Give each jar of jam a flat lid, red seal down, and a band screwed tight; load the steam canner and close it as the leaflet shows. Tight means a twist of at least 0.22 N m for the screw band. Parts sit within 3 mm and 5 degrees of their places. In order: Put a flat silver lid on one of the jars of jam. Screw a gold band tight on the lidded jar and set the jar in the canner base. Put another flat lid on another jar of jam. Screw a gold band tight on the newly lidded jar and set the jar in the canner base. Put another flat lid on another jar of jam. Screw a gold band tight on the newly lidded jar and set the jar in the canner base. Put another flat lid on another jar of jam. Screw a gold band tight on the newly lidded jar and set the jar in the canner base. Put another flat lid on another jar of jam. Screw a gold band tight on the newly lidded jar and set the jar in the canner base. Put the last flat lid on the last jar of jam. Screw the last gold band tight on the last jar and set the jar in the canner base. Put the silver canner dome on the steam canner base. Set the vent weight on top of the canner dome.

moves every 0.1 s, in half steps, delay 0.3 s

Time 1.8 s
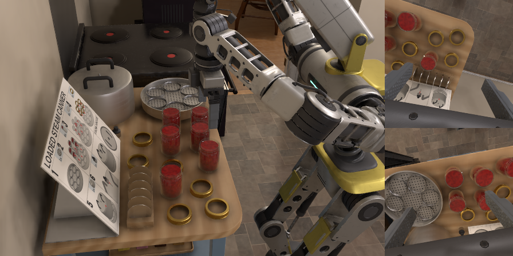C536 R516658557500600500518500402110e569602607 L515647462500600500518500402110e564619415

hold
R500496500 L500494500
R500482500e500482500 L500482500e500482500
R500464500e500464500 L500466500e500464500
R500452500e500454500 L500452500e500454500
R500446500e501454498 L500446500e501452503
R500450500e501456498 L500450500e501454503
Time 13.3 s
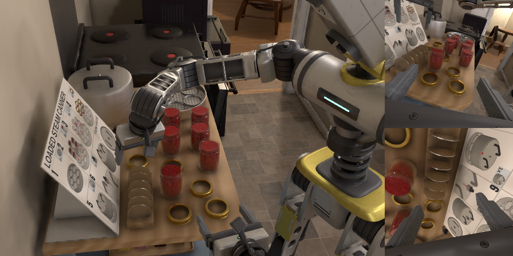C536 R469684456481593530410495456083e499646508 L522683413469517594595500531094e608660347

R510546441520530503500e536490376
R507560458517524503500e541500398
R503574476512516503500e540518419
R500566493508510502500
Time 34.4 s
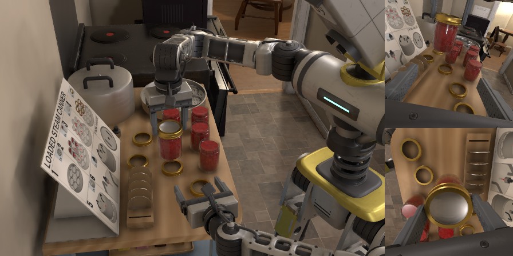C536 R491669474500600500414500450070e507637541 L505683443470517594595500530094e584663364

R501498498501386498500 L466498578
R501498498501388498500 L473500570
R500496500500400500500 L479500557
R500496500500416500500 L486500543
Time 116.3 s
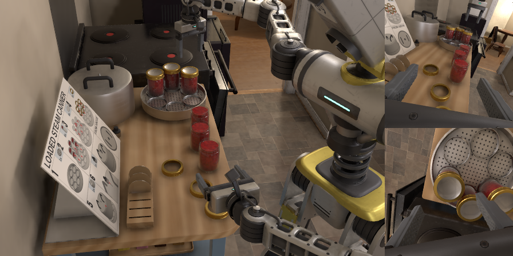C536 R505677609499600501419500441083e572628580 L522682447470517594595500531094e597663354

hold
hold
hold
R499500502
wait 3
B500500495
B500500481
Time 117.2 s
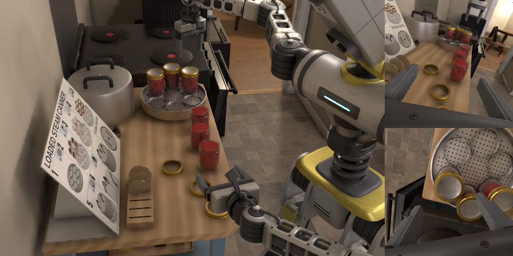C536 R505677609499600501419500441083e572628580 L522682447470517594595500531094e597663354

R502502501 L499500502 B500500463
R502502504 B500500449
R503500502 B500500444
R502500501 B500500449
B500500462
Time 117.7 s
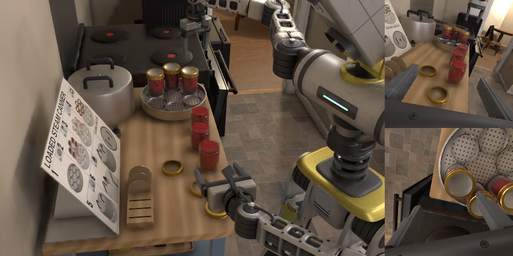C536 R516677617499600502415500447083e583628583 L521682454477517596597500524094e586663357

R498500499 B500500481
hold
R497498498 L499500497
hold
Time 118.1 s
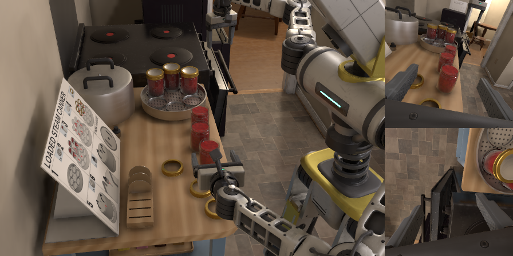C536 R538678629499600502409500459083e597628586 L520682467490517598599500510094e574663360

R500500500
hold
hold
R494502480 L512500484
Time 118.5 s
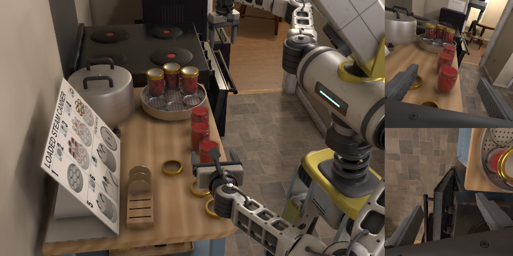C536 R537677628499600502409500459083e596628586 L520682467490517598599500510094e574663360

R484506457 L526500465500498500500
R473512425502502501500 L544500436500492500500
R463516400504502500500 L558500413500486500500
R456518384506502501500e503504499 L569502399500482500500
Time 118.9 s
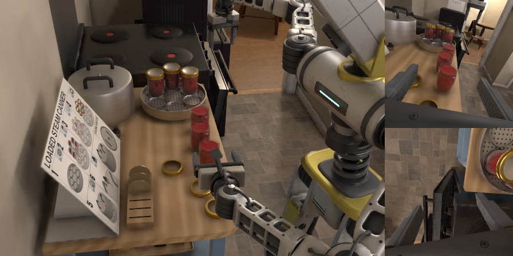C536 R536678624499600502409500459083e597628586 L523682463489517598599500511094e578663357

R454518380509504501500e489506503 L571500396500482500500
R452518379511508502500e475506506 L572500394500482500500
R451520376511508502500 L570500397500482500500
R452520379512508503500 L560502413500484500500
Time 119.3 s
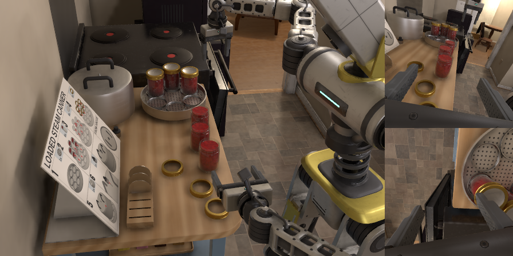C536 R527682601499600507408502461083e598628585 L536683443477518596597500523094e601660343

R451520381512508503500 L549502431503490499500
R451518381512508503500 L536502449503494499500
R452518379514508504500e387514497 L524500465
R452518379514510504500 L515500479500500500500
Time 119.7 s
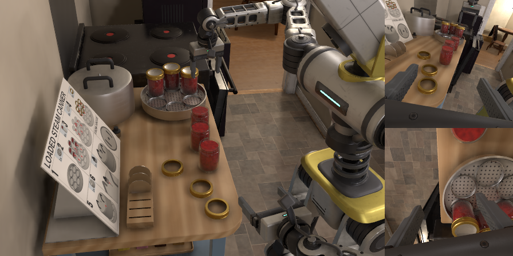C536 R516686576498599517406504467083e586627587 L549683424466518592594500534094e626651337

R452518379514510504500 L508500486
R454518380514508504500 L504500493
R454518380514508504500
R452518379511508505500
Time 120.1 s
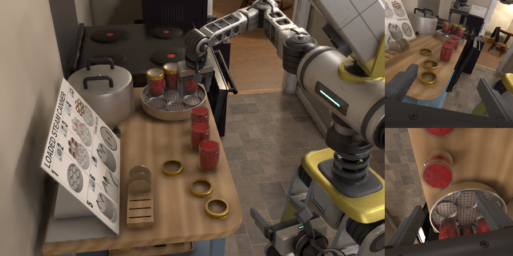C536 R506690550498596528404505474083e560631584 L553683418465517592593500536094e632647337

R452518379513508506500
R453518377514508504500
R454518376514506504500e399510375
R454518376513506506500e412482364
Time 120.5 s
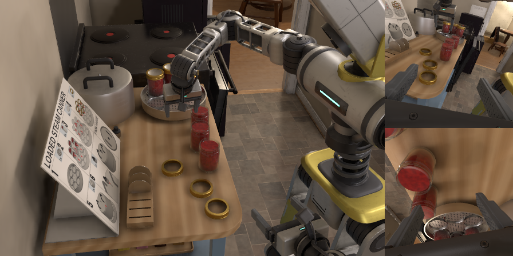C536 R496694524497593537402505480083e531636568 L553683418465517592593500535094e632647337

R452514379513506506500e430466358
R451514381513506506500e446466347
R452516379512506507500e466482345
R453516377510504506500e483496340
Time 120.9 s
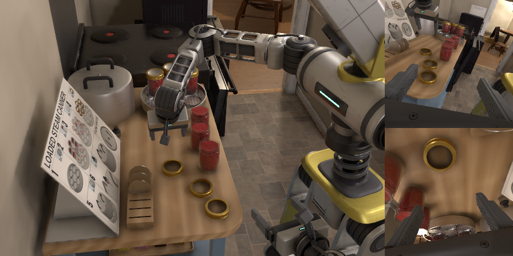C536 R485697498497588548401504486083e511635539 L553683418465517592594500535094e632647337

R454516380509504505500e503512342
R457518394505502503500e518524359
R466522414503500502500
R475522445 L500500500
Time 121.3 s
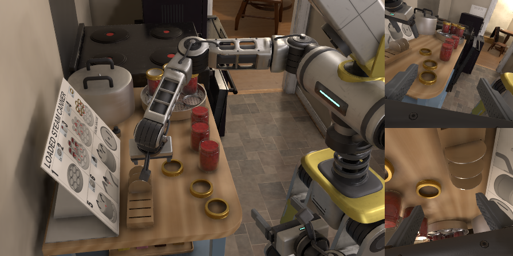C536 R475700473496583556400501491083e507634505 L553683418465517592594500535094e632648337

R484526472
R491524492
R494518501
R498510503500500500500
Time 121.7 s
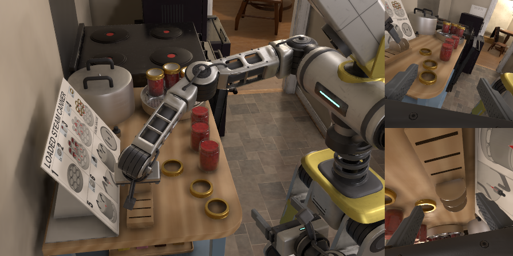C536 R469705460495582557400500491083e513640485 L553683418465517592594500535094e632647337

hold
R500500500
hold
hold
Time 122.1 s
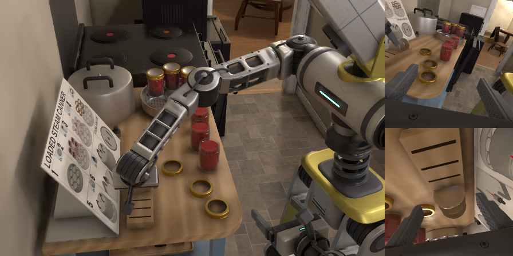C536 R469707460495582557400500491083e513641484 L553683418465517592594500535094e633648337

R499512509
R498526518
R498536527
R497538528
R499534525
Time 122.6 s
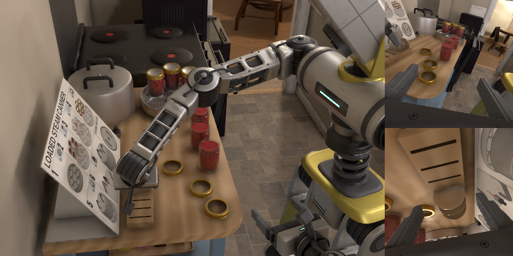C536 R469710462495582557400500491083e513642485 L553683418465517592594500535094e632648337

R500526519
R502518513
R499512509
hold
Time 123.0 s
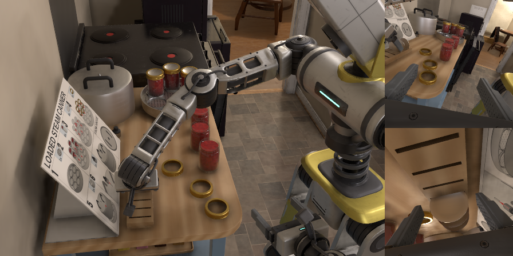C536 R468717467495582557400500491083e512645489 L553683418465517592594500535094e632648337

R499502502
R500500500500500500477
hold
hold
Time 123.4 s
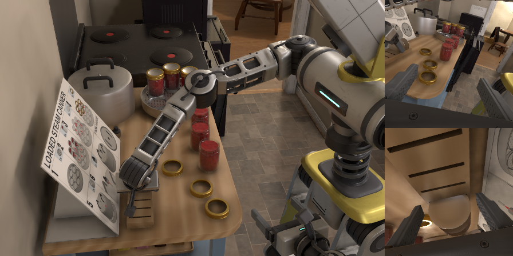C536 R468718468495582557400500491083e512646490 L553683418465517592594500535094e632648337

hold
hold
R500500500500500500496
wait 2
R500478500
R502452501
R507418507496500502500
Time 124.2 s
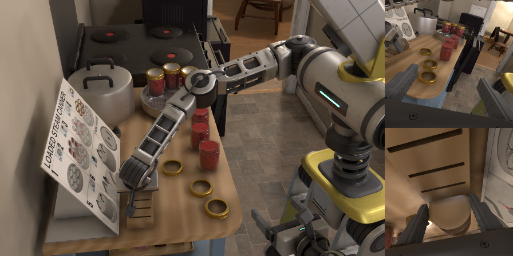C536 R468718468495582557400500491063e512646490 L553683418465517592594500535094e632648337

R517398515489502503500
R526404523475504506500
R533426527461506509500
R543450533452506510500
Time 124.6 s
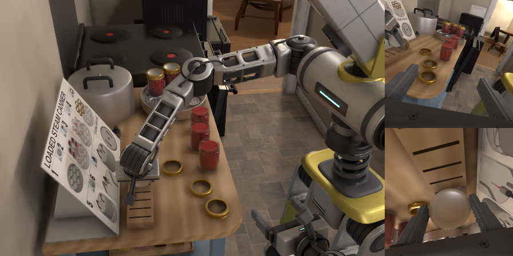C536 R470703470494584554400498491063e508635500 L553683418465517592594500535094e632648337

R556470543447508510500
R565482551443510509500
R569492556441510508500e571504675
R574498559440508506500e595514666
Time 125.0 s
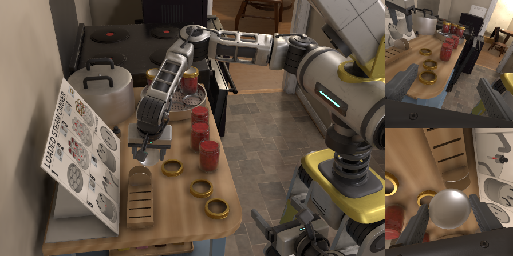C536 R479691477488596525401488498063e509627530 L553683418465517592594500535094e632648337

R577500559440508503500
R574498559438508502500
R574496559439508500500
R574500559440506498500
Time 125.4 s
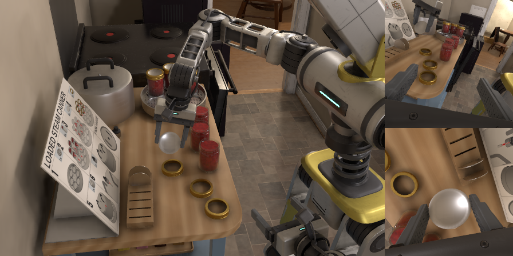C536 R494690489482597483402484510063e529630566 L553683418465517592594500535094e632647337

R574506559438506497500e692508561
R568514558441506497500e678510534
R559526553450506497500e644518511
R548534544462504498500e603526497
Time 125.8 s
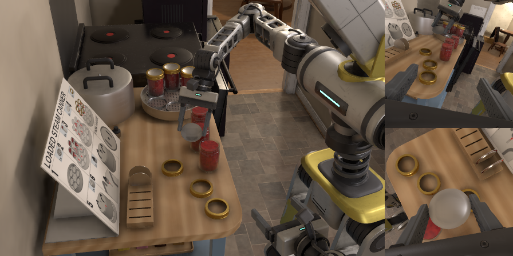C536 R510690501480580443403491521063e567633586 L553683418465517592594500535094e632648337

R533536530478500498500e558528493
R522530518491498499500e531520495
R513520510497498501500e511506497
R506512506e503500499
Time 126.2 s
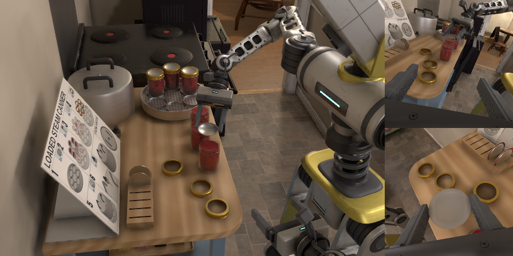C536 R521696510479561423403500526063e591638587 L553683418465517592594500535094e632647337

R502506504
hold
hold
hold
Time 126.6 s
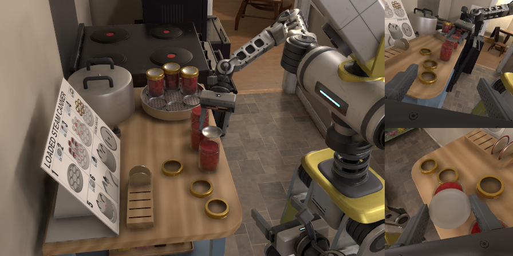C536 R522699512480560422403500525063e592639586 L553683418465517592594500535094e632647337

R496500479
R492500460
R489502456
R491504461
R494508475
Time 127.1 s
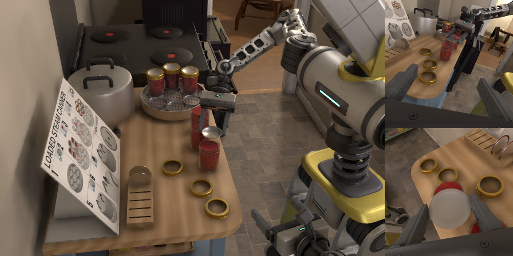C536 R522699509480560422403500525063e588638587 L553683418465517592594500535094e632647337

R497510489
hold
R500502500
hold
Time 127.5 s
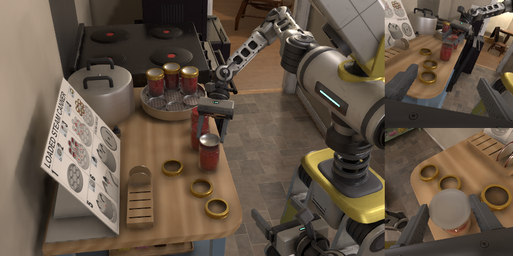C536 R520700502480560423403500525063e581637587 L553683418465517592594500535094e632647337

hold
R500500500500500500514
R500500500500500500513
hold
hold
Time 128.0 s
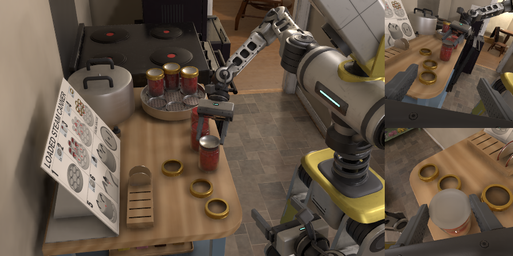C536 R520701502480560423403500525063e581637587 L553683418465517592594500535094e632647337

R501490506
R503472514
R508464510502500501512e533496499
R508468491503498502500e513492501
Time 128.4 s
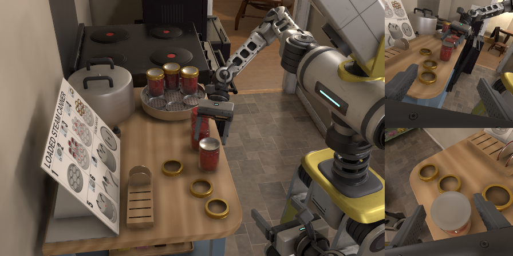C536 R520701502480560423403500525076e582637587 L553683418465517592594500535094e632647337

R505484468513492506500e467482501
R503504445528482512500e413470501
R503516429534474516500e376476492
R505520423540468520500
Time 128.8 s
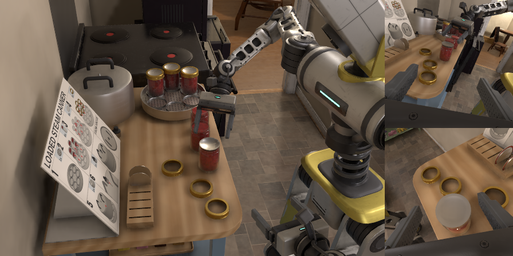C536 R521694502479561424403498524088e583635587 L553683418465517592594500535094e632647337

R505524423547462519500
R500524423550458521500
R498520423550454519500
R498520423550452514500e345524366
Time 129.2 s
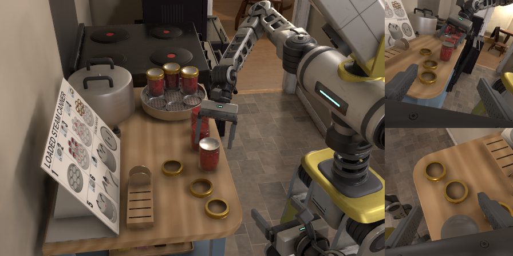C536 R523698487486578439402482500088e553633582 L553683418465517592593500535094e632647337

R502520424547452508500e369518350
R507520427543454503500
R506524433539456501500
R506532440536456499500
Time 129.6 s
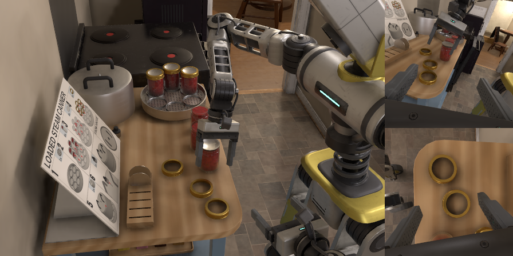C536 R522703471492594468411479460088e521638556 L553683418465517592594500535094e632647337

R506536456528464496500
R503534476518478497500
R502528489508490498500
R500520496503496499500
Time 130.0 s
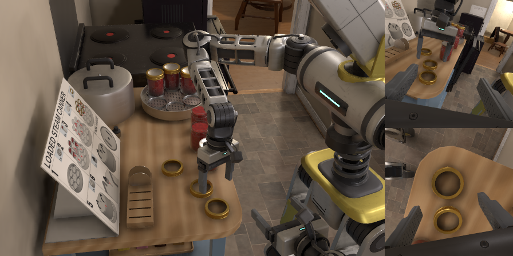C536 R523708457499600494429495430088e509638528 L553683418465517592594500535094e632647337

R500510500
R500504500
hold
hold
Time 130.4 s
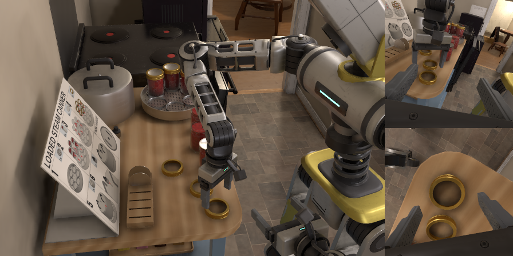C536 R523714455500600501434501425088e508641523 L553683418465517592594500535094e632647337

R500514500
R502528501
R503538502
R502540501
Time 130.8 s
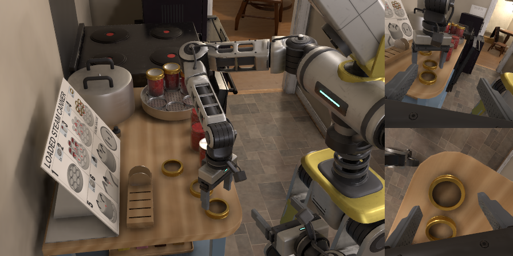C536 R523715455500600500434500425088e508641523 L553683418465517592594500535094e632647337

R502536501
R502528501
R502518501
R500512500
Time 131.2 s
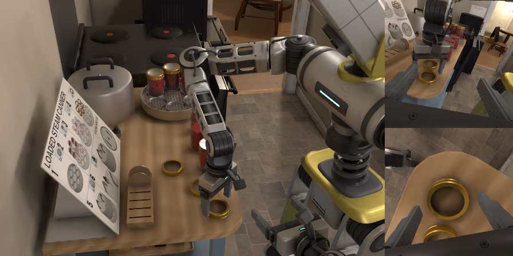C536 R524723456500600500434500425088e509646522 L553683418465517592594500535094e632647337

R500506500
hold
hold
R502500501500500500470
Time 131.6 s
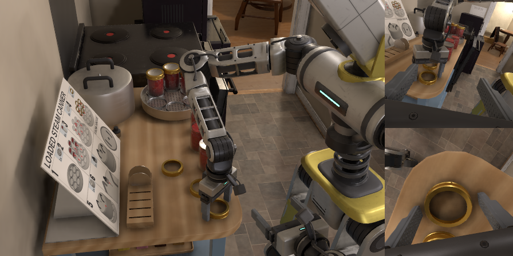C536 R524726456500600500434500425088e509647522 L553683418465517592594500535094e632647337

hold
R500500500
hold
hold
hold
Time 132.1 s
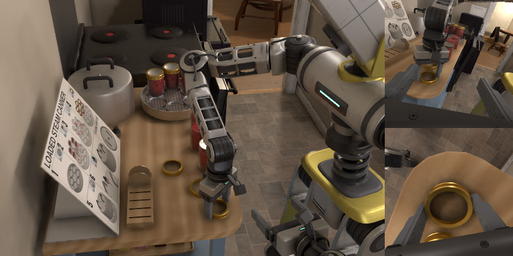C536 R524726456500600500434500425069e509647522 L553683418465517592594500535094e632647337

R500478500
R501454498500496500500
R500422500500482500500
R501400503503464499500
R499400506504440498500
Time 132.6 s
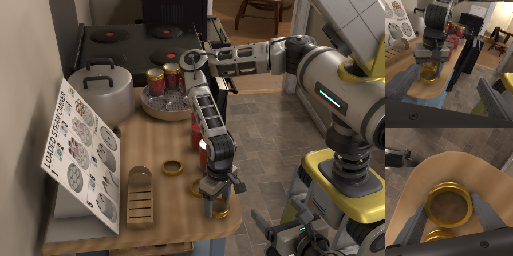C536 R524721456500600500435500424069e509645523 L553683418465517592594500535094e632647337

R498416515506420494500e497442512
R495434539506406494500e506450529
R493448561506398494500
R492468586505394491500
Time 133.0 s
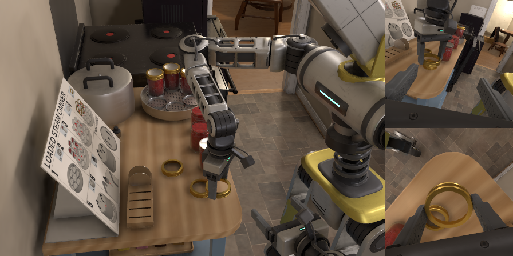C536 R524702457501600502471503404069e508633525 L553683418465517592594500535094e632647337

R490486604505396489500
R489500613505398489500
R488504612504402490500
R489506601504420490500
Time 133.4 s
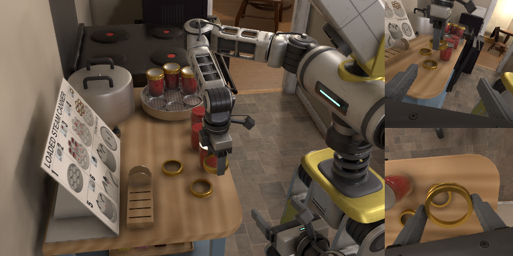C536 R522694474503600507545505411069e512628541 L553683418465517592594500535094e632647337

R490508585502442492500
R492512563503462495500
R494514544502476497500
R497514524501486498500
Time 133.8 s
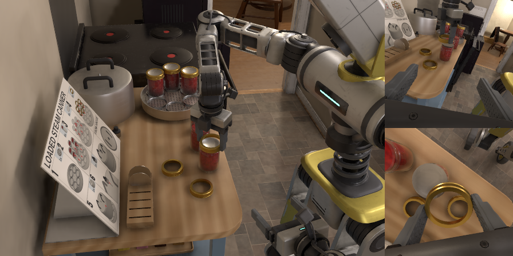C536 R520695496505599511587501451069e524630561 L553683418465517592594500535094e632647337

R500512512500494500500
hold
hold
hold
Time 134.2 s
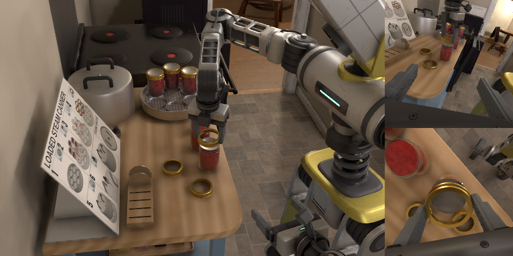C536 R520698502505599512592500462069e529631566 L553683418465517592594500535094e632647337

R500510500500498500500
R500518500
R500520500
R500514500
R502508504
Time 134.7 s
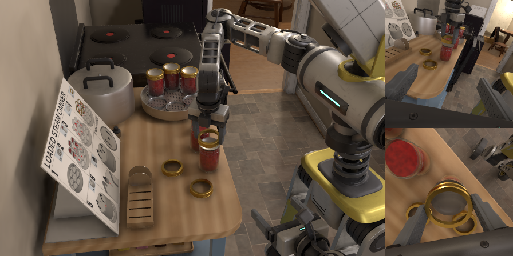C536 R520699503505599512593500462069e529632566 L553683418465517592594500535094e632647337

R503502507
R503502507497500501500
R501502506492500502500
R501502503488500504500
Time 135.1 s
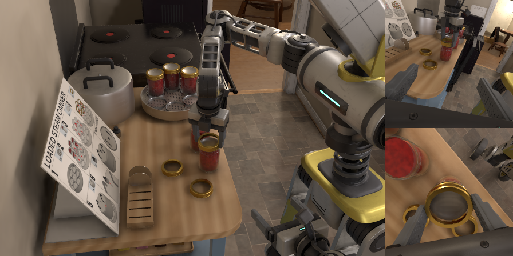C536 R520702503505599512593500462069e529632566 L553683418465517592594500535094e632647337

R500504500487500506500
R501504498488500504500
R501506498491500504500
R499506497
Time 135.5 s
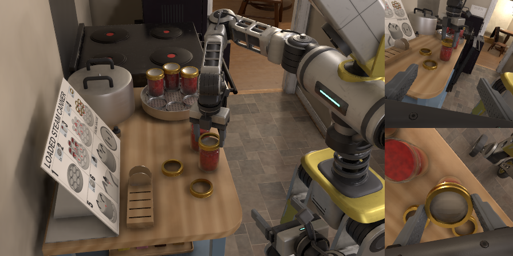C536 R520702504502600506593500462069e534633570 L553683418465517592594500535094e632647337

R498506499497500501500
R498504499
hold
hold
